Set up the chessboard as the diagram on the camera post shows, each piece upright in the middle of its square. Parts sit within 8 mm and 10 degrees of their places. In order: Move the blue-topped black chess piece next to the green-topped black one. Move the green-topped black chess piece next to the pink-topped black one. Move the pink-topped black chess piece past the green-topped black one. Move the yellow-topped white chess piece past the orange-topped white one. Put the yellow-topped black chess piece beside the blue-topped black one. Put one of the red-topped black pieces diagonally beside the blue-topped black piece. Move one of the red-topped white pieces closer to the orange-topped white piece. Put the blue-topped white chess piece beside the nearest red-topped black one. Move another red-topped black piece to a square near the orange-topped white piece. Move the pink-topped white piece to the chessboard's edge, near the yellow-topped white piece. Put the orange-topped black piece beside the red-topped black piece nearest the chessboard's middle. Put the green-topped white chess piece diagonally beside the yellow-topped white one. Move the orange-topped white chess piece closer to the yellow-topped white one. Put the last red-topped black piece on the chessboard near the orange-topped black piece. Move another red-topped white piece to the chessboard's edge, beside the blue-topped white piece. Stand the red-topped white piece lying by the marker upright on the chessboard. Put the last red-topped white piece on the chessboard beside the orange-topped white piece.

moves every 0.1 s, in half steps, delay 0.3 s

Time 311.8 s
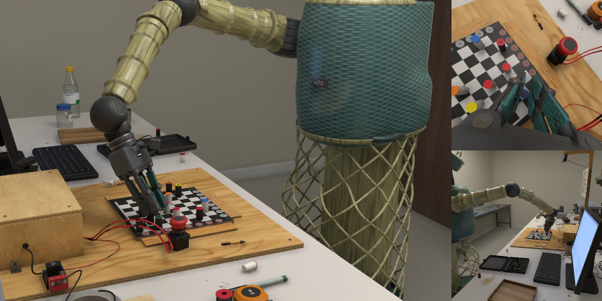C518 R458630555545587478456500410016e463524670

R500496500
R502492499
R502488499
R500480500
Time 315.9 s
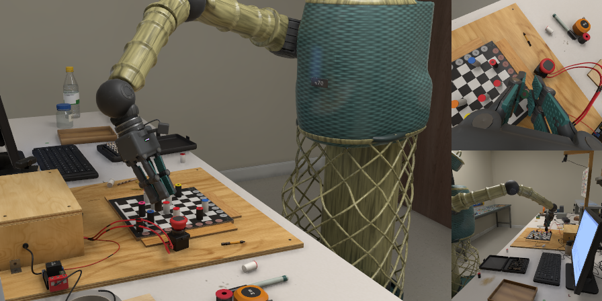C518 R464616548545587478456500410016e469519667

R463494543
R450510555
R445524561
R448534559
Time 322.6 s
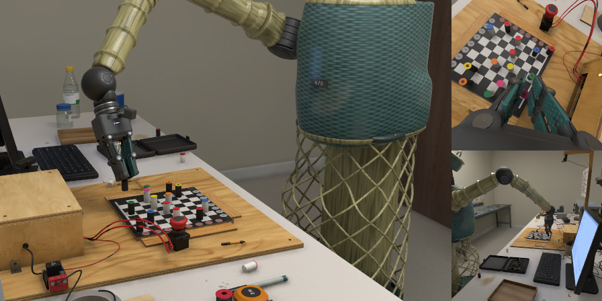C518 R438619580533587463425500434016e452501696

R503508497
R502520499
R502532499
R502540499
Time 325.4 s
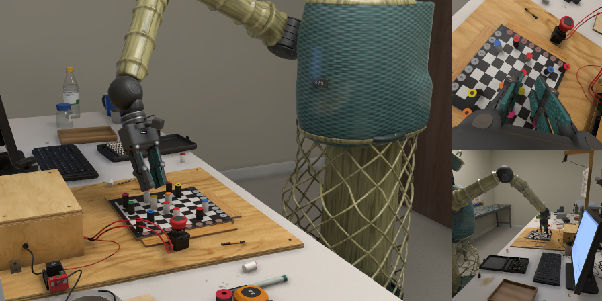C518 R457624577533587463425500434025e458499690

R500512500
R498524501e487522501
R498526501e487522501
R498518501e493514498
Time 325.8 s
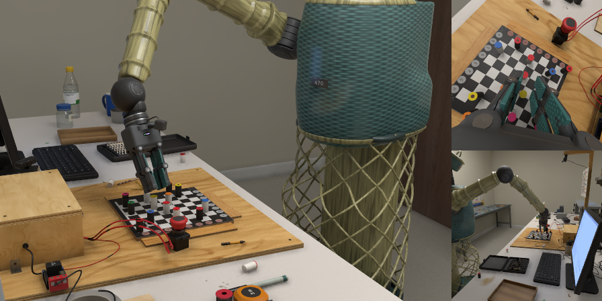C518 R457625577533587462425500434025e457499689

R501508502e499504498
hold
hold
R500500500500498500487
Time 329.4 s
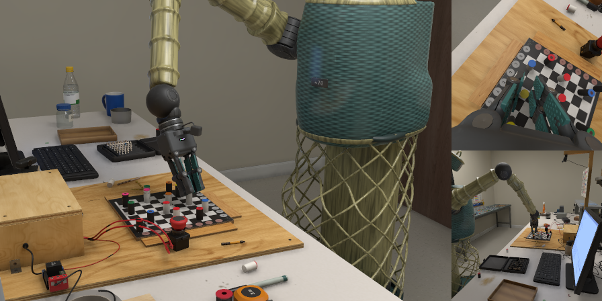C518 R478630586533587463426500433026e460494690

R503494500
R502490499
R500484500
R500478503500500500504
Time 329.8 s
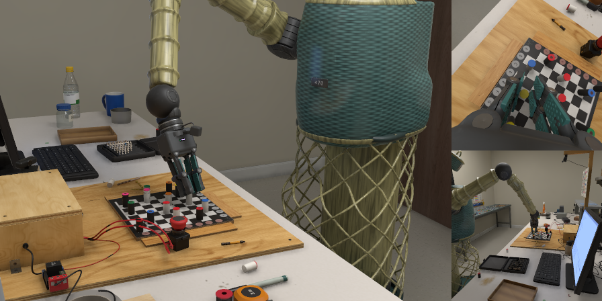C518 R478630585533587463426500433021e460493690

R494474511
R486472523
R475482541
R467496553
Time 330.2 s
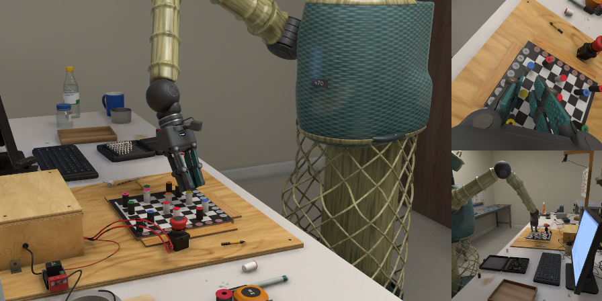C518 R478626587533587463425500433025e461490692

R470506545
R481510530e478506527
R493508514
hold
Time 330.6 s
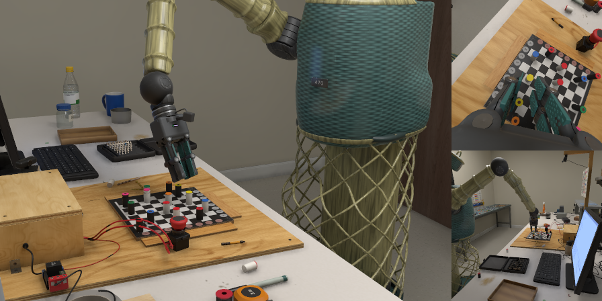C518 R471624596533586462425500433025e457487701

R500498500
R498498501
R498502501
R498512501
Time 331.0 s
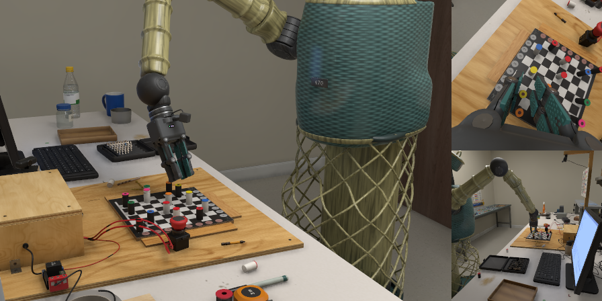C518 R470625598533587463426500433025e455488703

R502522499
R502524499
R503518500500502500487
R501508502
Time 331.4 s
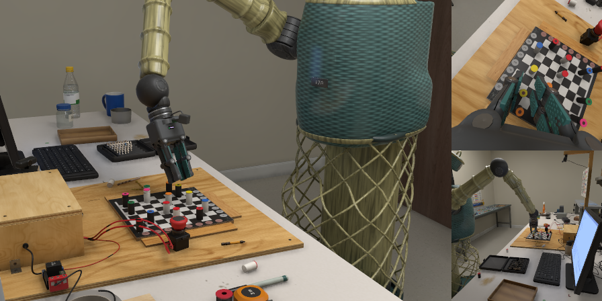C518 R470627598533587463426500433025e454490702

hold
hold
hold
R500490500500500500495
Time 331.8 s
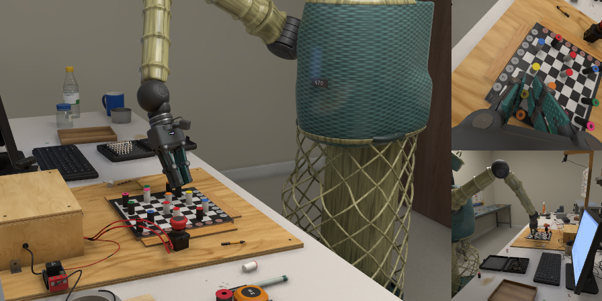C518 R470630598533587462425500434016e454491701

R500476500
R502458499
R502448499
R497450487
R489462470500502500500
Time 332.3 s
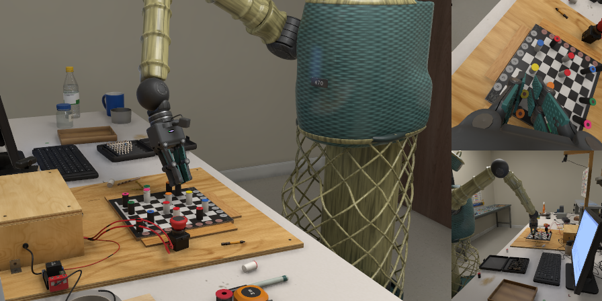C518 R470625598533586462425500434016e455488703

R478476445500506500500
R470488423500508500500e513522457
R463496403500508500500e514538440
R458500394498512501500e517546432
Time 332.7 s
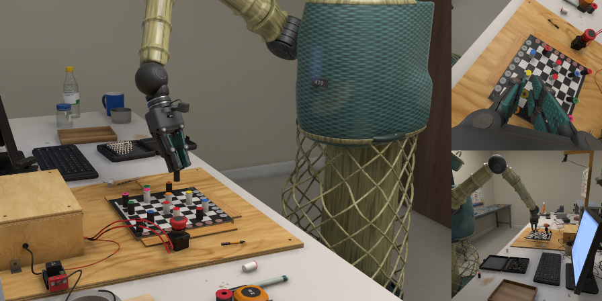C518 R467616592532587462424500436016e459484701

R458512401498512501500
R468522414498508501500
R477522438498506501500
R486514459498506501500
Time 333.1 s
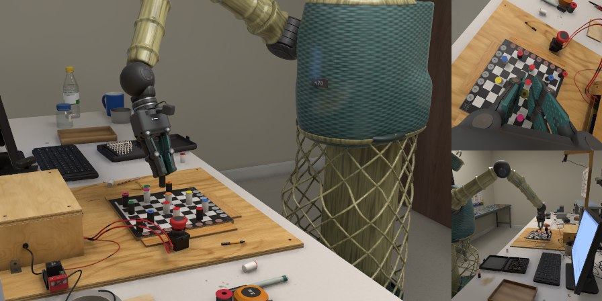C518 R460616572530587460420501440016e463494687

R493506482
hold
hold
R500500500
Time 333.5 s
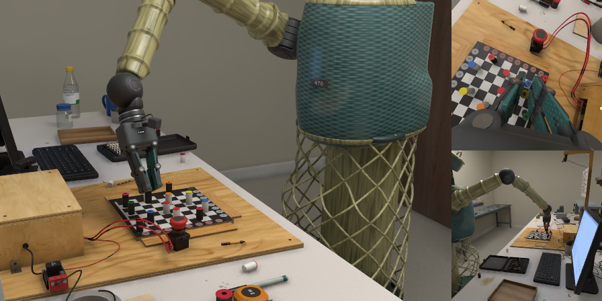C518 R455620560529587459417501444016e465501679

hold
R502512499
R501526502
R501536502
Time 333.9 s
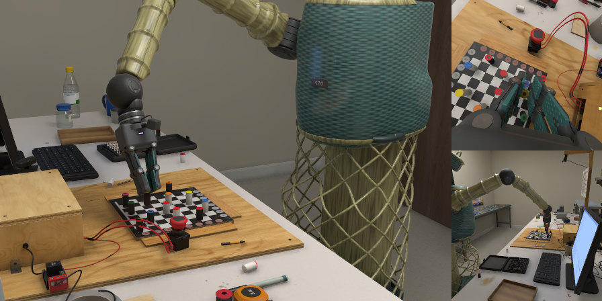C518 R455620560528587459417500444016e465501679

R501538502
R501530502
R500520500
R502510499
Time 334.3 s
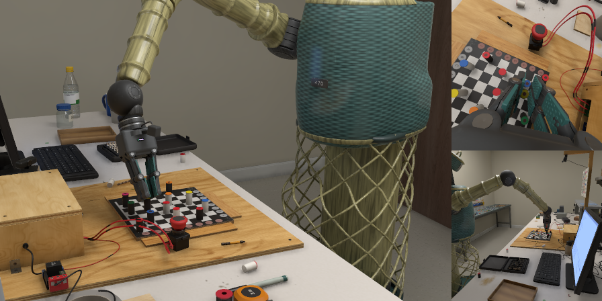C518 R455626560528587459417500444016e464506677

R502506499500500500510
R500502500500500500505
hold
R500500500
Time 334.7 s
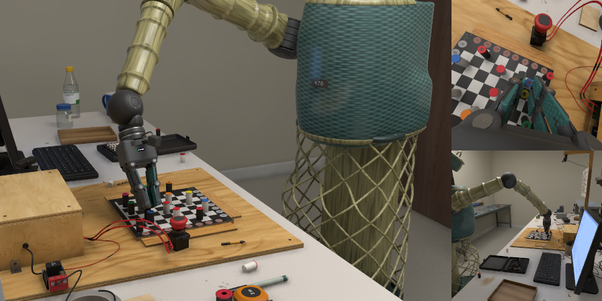C518 R455630560528587459417500444016e463508677

hold
R503494500
R502490499
R500484500
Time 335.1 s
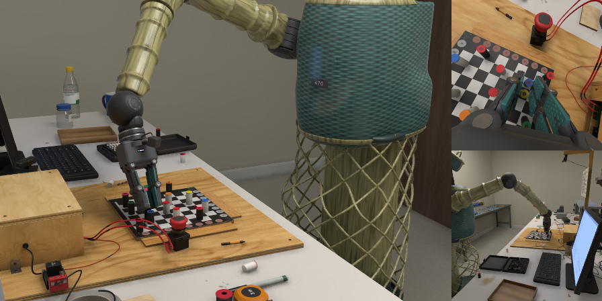C518 R455630560528587459417500444021e463508677

R500478500500500500504
R499472490
R499470480
R495480464
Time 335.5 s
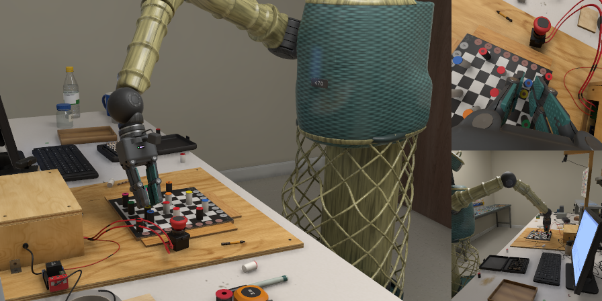C518 R455627560528587459417500444022e464506677

R493488453e512526471
R494488447e513530470
R494480447e518524471
R494478460498500501500e516516478
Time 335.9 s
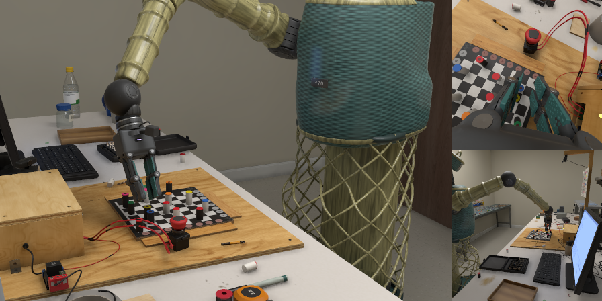C518 R454622553528587459417500444025e467507673

R499486474e509512486
R499494487
hold
hold
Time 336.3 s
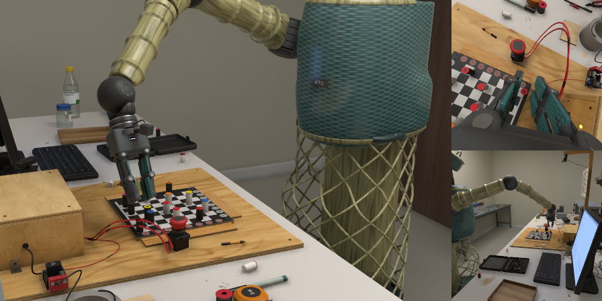C518 R453619544528587459417500444025e470512668

hold
R500514500
R500532500
R501546502
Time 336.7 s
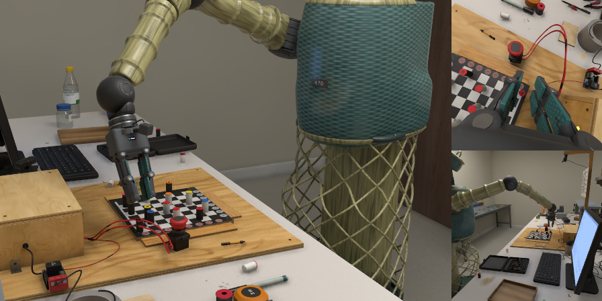C518 R453618543528587458417500444025e470512668

R501548502
R501538502
R500526500
R500514500
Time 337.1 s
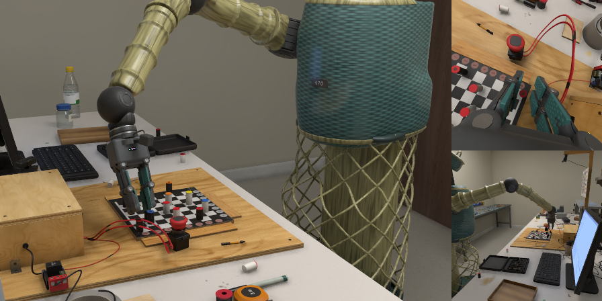C518 R453627543528587459417500444025e469517667

R500506500
hold
R503500500500500500487
hold
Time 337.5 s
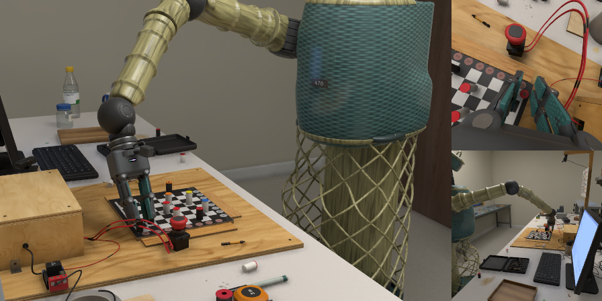C518 R453631543528586458417500444025e469520666

hold
hold
R500494500
R500484500500500500495
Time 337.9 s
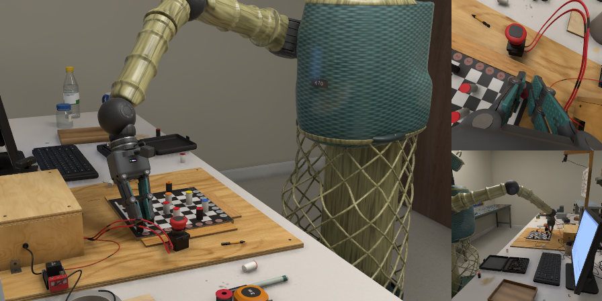C518 R453631543528586458417500444016e469520666

R500468500
R500452500
R507448505500498500500
R518454511500496500500
R534458521500490500500
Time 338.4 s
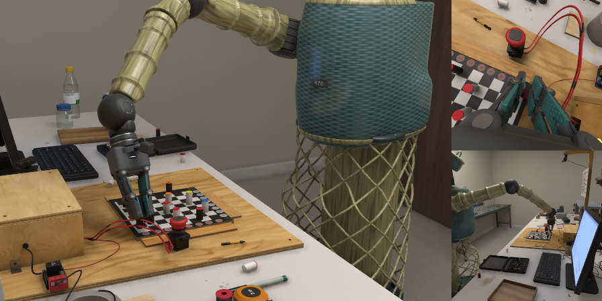C518 R453626543528586458417500444016e470516667

R555456532500484500500
R557466535502484499500e500452527
R542488527502488499500e496476517
R523506514502492499500e497494508
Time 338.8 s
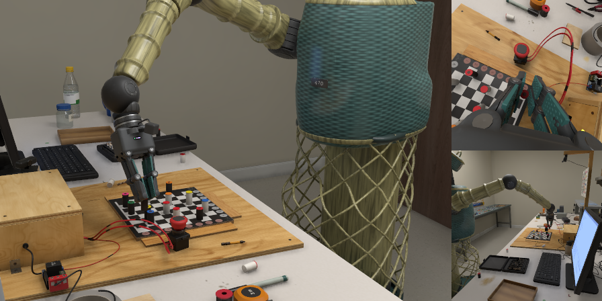C518 R459616547530586460420499440016e471505671

R510508505e497502503
Re498502501
hold
hold
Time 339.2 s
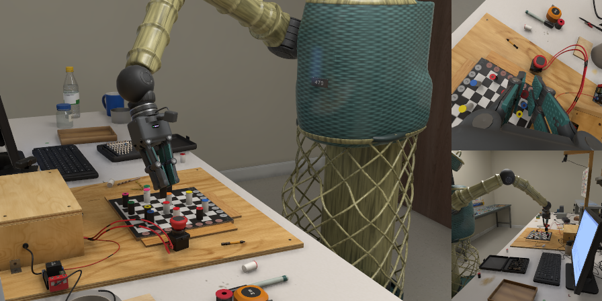C518 R467614552533586462425500434016e470501674

R502512499
R503526497
R504540499
R503550500
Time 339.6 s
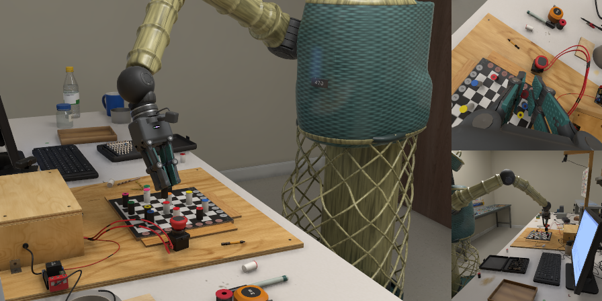C518 R467614552533586462425500434016e470502673

R500552500
R500548500
R500536500
R501524502
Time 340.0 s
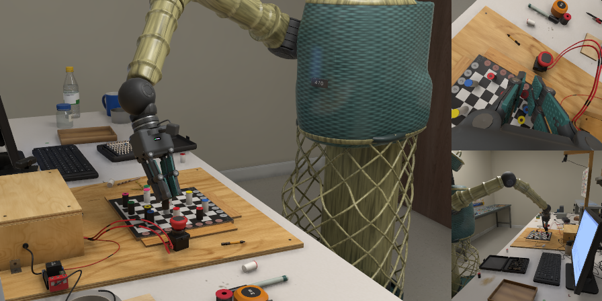C518 R467623552534586463425500433016e469508671

R501512502
R502506499500500500510
R502502499500500500505
hold
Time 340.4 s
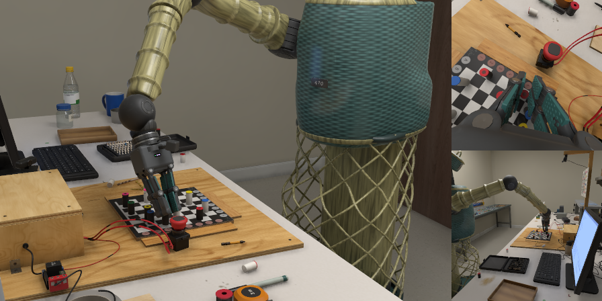C518 R467631552534586463425500434016e468512670

hold
R500498500
R500492500
R500482500
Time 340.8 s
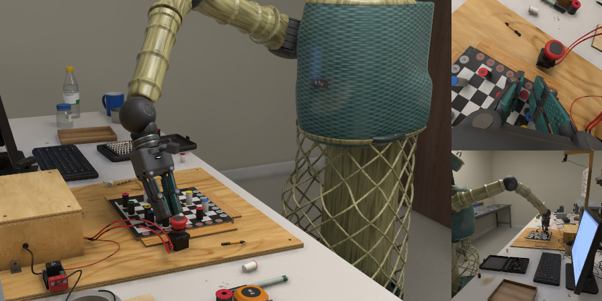C518 R467631551534586462425500434021e468512670

R500470500
R500462500
R501458502e504474510
R501458502501500502504e502474511
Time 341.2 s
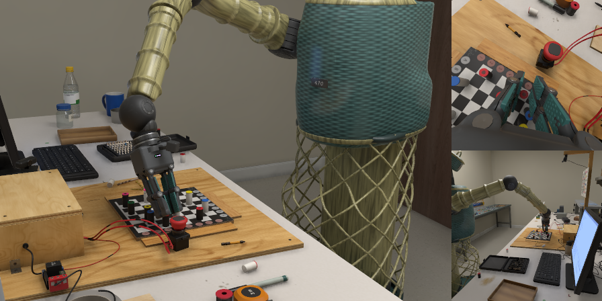C518 R467629551534586462425500434021e469510670

R501460510e500470516
R498468523e496468522
R495490539e487474530
R495514555e478482535
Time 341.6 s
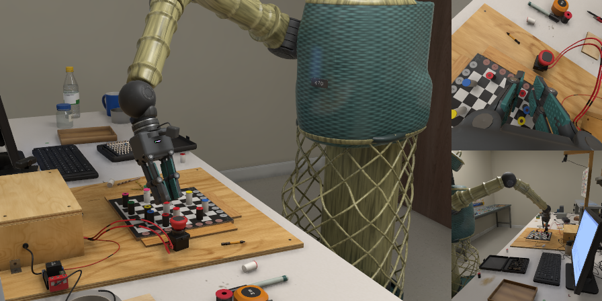C518 R467619552533587463425500434025e469504673

R494532561e472490538
R495534558e472496532
R498528544e480498523
R499516530e488498516
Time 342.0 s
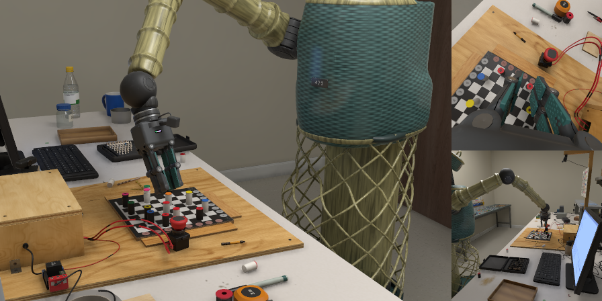C518 R466619562533587462425499434025e465499680

R500506516e495498507
Re498500501
R498500501
hold
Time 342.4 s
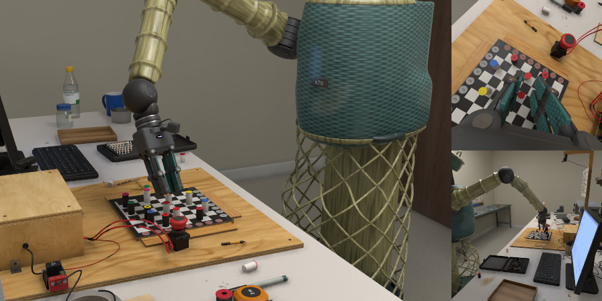C518 R466625570533587462425500434025e462499684

R500502500
R502516499
R503530497
R502532499
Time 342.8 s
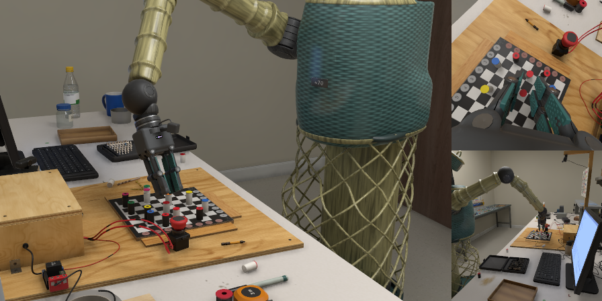C518 R465625570533587463425500434025e462499684

R500524500
hold
R500502500
R500500500500500500487
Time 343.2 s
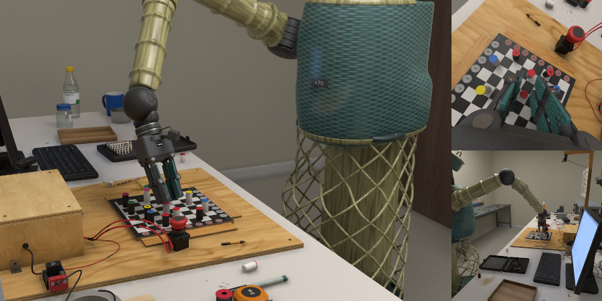C518 R466631570533587463425500434025e461503682

hold
hold
hold
R502496499
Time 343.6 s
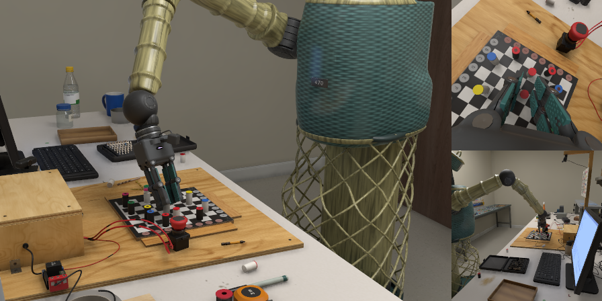C518 R466632570533587463425500434016e461504682

R502488499500500500495
R500476500
R500460500
R501450502
